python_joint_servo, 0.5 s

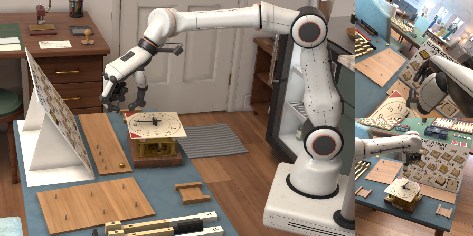R joints -10 10 90 17 62 -66, 634 225 172, -3 10 -99, 69 73 5, 13, tips 24 43 154, 25 91 157, 9 62 105, -14 57 94, -30 55 85. Torso joints 345. Base. Camera 70 1614 913, 25 -86 -45, -95 -31 7
arm.servo_j([-0.170, 0.176, 1.569, 0.293, 1.088, -1.154])
arm.gripper.move(0.013)
arm.move_thumb(0.024, 0.043, 0.154)
arm.move_index(0.025, 0.091, 0.157)
arm.move_middle(0.009, 0.062, 0.105)
arm.move_ring(-0.014, 0.057, 0.094)
arm.move_little(-0.030, 0.055, 0.085)
torso.move(0.345)
base.move(0.000, 0.000, 0.000)

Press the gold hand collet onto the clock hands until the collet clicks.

arm.servo_j([-0.148, 0.355, 1.388, 0.309, 1.402, -1.620])
arm.move_thumb(0.024, 0.043, 0.155)
arm.move_ring(-0.014, 0.058, 0.093)
arm.move_little(-0.030, 0.055, 0.084)
